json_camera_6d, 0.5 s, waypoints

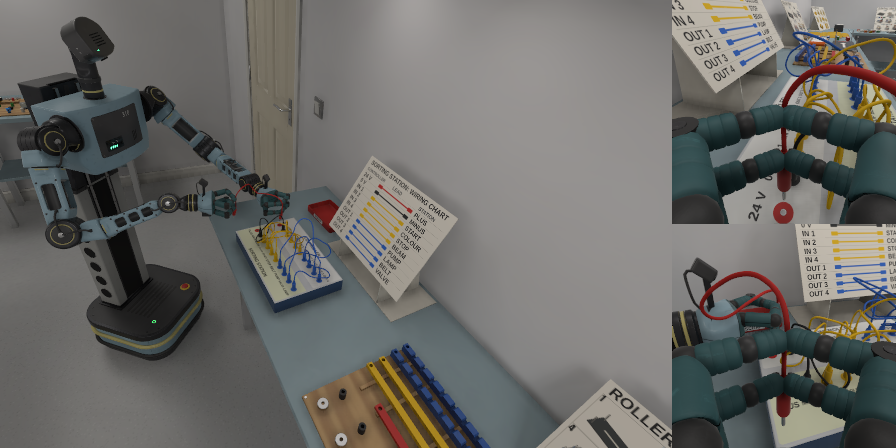R -343 -75 1231, 95 -2 30, 26 58 -77, 0, tips 19 -4 109, 19 7 110, -19 6 108, -19 -7 108. L -195 -53 1302, 69 52 -50, -71 35 -61, 0, tips 19 5 109, 19 -6 109, -19 -6 108, -19 7 108. Base. Camera 862, 9 -81 -58
{"right": {"position": [-0.343, -0.075, 1.231], "rotation": [0.161, -0.814, -0.557, 0.257, 0.580, -0.773], "gripper": 0.000, "thumb": [0.019, -0.004, 0.109], "index": [0.019, 0.007, 0.110], "middle": [-0.019, 0.006, 0.108], "ring": [-0.019, -0.007, 0.108]}, "left": {"position": [-0.195, -0.053, 1.302], "rotation": [0.141, -0.777, -0.614, -0.709, 0.354, -0.610], "gripper": 0.000, "thumb": [0.019, 0.005, 0.109], "index": [0.019, -0.006, 0.109], "middle": [-0.019, -0.006, 0.108], "ring": [-0.019, 0.007, 0.108]}, "base": [0.000, 0.000, 0.000]}

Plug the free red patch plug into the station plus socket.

{"right": {"position": [-0.343, -0.075, 1.231], "rotation": [0.161, -0.815, -0.557, 0.257, 0.580, -0.773], "gripper": 0.000, "thumb": [0.019, 0.002, 0.104], "index": [0.019, -0.003, 0.101], "middle": [-0.019, -0.002, 0.102], "ring": [-0.019, 0.001, 0.102]}, "left": {"position": [-0.195, -0.052, 1.302], "rotation": [0.141, -0.776, -0.614, -0.709, 0.354, -0.610], "gripper": 0.000, "thumb": [0.019, -0.002, 0.104], "index": [0.019, 0.004, 0.101], "middle": [-0.019, 0.002, 0.102], "ring": [-0.019, -0.001, 0.102]}, "base": [0.000, 0.000, 0.000]}
